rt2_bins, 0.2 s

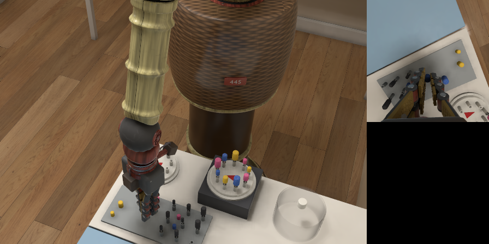R 530 -241 71, 1 0 -100, -73 -68 -1, 10. Camera 1174 -181 1058, -69 3 -73, 3 100 1

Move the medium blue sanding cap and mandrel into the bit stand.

0 141 147 137 128 127 154 255
